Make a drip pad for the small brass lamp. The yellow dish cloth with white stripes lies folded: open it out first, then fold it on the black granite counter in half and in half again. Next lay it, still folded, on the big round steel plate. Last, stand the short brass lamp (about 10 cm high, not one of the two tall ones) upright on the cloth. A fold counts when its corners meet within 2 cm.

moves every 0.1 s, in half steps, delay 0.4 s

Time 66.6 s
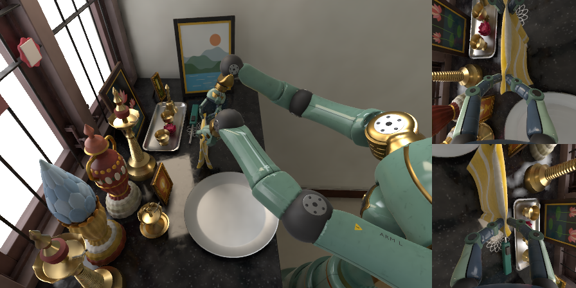C546 R488626400454584469412454505001t500495596i500508597e564619407 L487626377462577552588546497001t500506596i500494597e537597300

hold
hold
hold
hold
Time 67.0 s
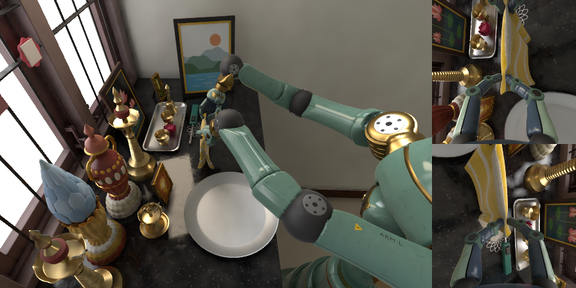C546 R488626400454584469412454505001t500495596i500508597e564619407 L487626377462577552588546497001t500506596i500494597e537597300

hold
R511508498 L512510495
R521516497 L522520494
R534516497 L534518494
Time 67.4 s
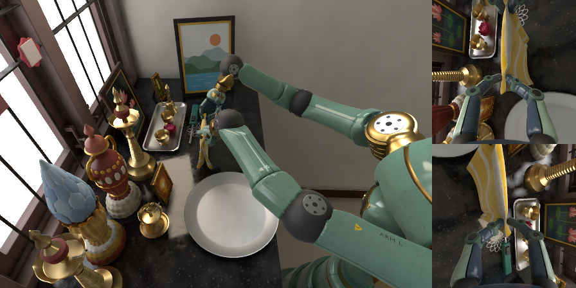C546 R488626400454584469412454505001t500495596i500508597e564619407 L487626377462577552588546497001t500506596i500494597e537597300

R544510496 L546510495
R551508495 L550508493
R550510496 L550510493
R544514496 L546514495
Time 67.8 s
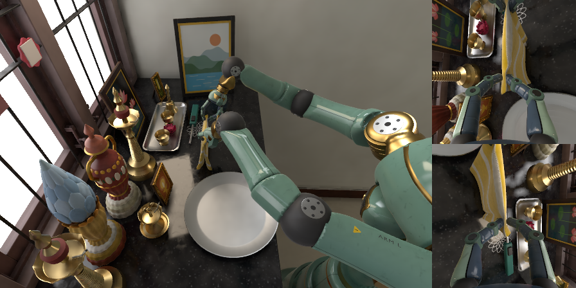C546 R490628400454584469412453505001t500495596i500508597e567620408 L489629377462577551588546497001t500506596i500494597e536598298

R539516496 L539516496
R524510495 L523510496
R510502496 L510502496
hold
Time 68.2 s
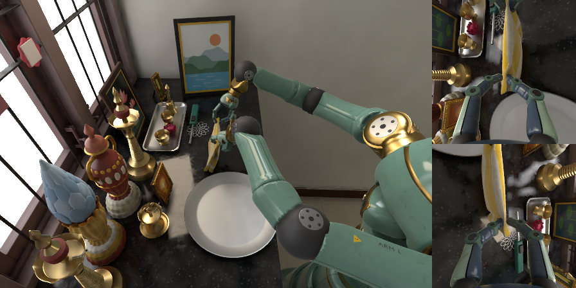C546 R500631400454584470412453505001t500495596i500508597e577620413 L498631377461577552588547497001t500506596i500494597e533598293

hold
hold
hold
hold
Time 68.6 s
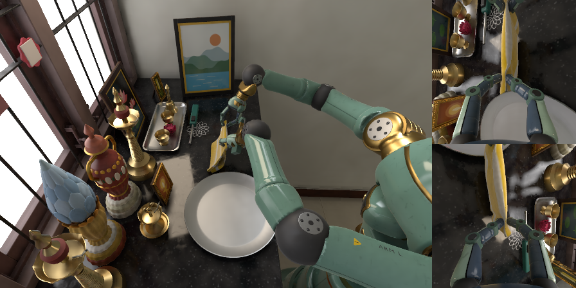C546 R504633400454584469412453505001t500495596i500508597e584619415 L503633376462577552588547497001t500506596i500494597e533598292

L502496499
hold
hold
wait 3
R521514497e525490507 L522514494
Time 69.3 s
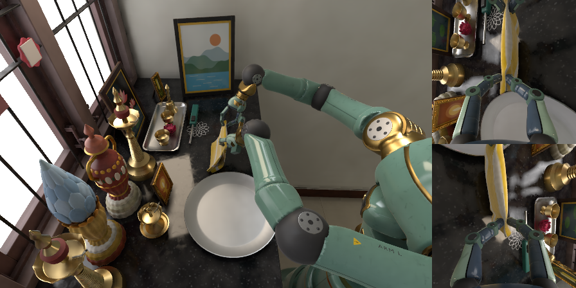C546 R504633400454584469412453505001t500495596i500508597e584619415 L503633377462577552588546497001t500506596i500494597e533598292

R540530497e550476515 L540532494
R549538495e558468515 L549538495
R547540493e548494506 L549540495
R547546493500498500500e544532496 L547548493
R549554495 L546554495
R546550497 L541550496499500498500
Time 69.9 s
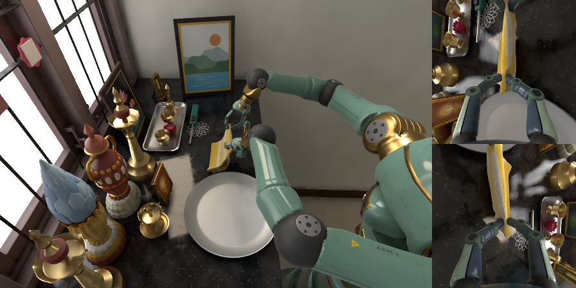C546 R509638400454584470412453505001t500495596i500508597e589616417 L508638376462577552588547497001t500506596i500494597e532599291

R538540498502500496500 L536540495499500496500
R530534498501500492500 L530534495499502493500
R524532495499500490500 L526532496501502492500
R517522496499500493500 L517522498501500492500
